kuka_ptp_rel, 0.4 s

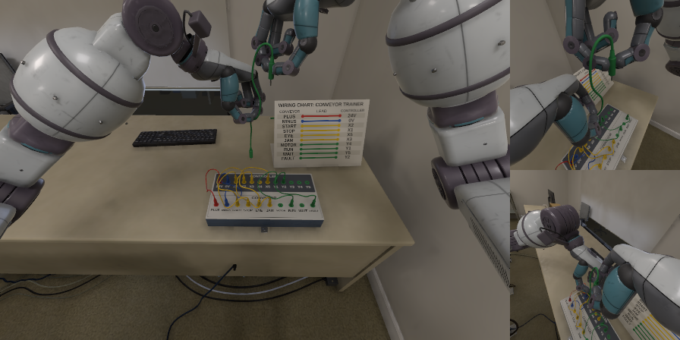R joints 98 31 -29 116 84 -98 38, 611 -31 504, -19 29 -94, 76 64 5, 0, tips 24 44 133, 27 69 136, 9 55 79. L joints 97 40 -47 118 81 -80 41, 635 7 389, -22 -31 -92, -82 58 0, 0, tips 24 -48 134, 28 -65 135, 9 -56 79. Torso joints 414. Base. Head 0 45. Camera 225 0 628, 71 0 -71, 0 -100 0

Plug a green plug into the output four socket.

R: GRIP(0.3)
L: GRIP(5.2)
L: SET_thumb({thumb_x 0.1, thumb_y 14.2, thumb_z 1.9})
L: SET_index({index_x -2.2, index_y -17.5, index_z 1.9})
L: SET_middle({middle_x 0.0, middle_y 0.7, middle_z 9.7})
